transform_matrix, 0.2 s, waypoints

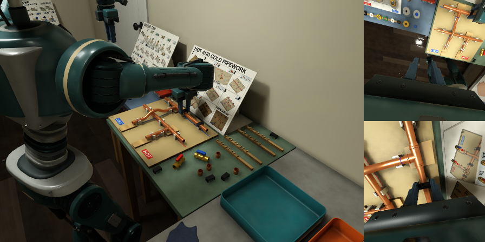R 550 -149 46, 0 0 -100, 92 -40 0, 30. L 444 151 363, 0 0 -100, -40 -92 0, 30. Base. Camera -301 -658 683, 70 43 -58, 53 -85 1
right matrix: 0.399 0.917 0.000 0.550 0.917 -0.399 0.001 -0.149 0.001 0.000 -1.000 0.046; gripper: 0.030
left matrix: 0.917 -0.399 0.002 0.444 -0.399 -0.917 0.000 0.151 0.002 -0.001 -1.000 0.363; gripper: 0.030
base: 0.000 0.000 0.000

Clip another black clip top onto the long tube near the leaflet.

right matrix: 0.401 0.916 0.002 0.550 0.916 -0.401 0.002 -0.149 0.003 0.001 -1.000 0.043; gripper: 0.000
left matrix: 0.916 -0.400 0.001 0.444 -0.400 -0.916 0.000 0.151 0.001 0.000 -1.000 0.363
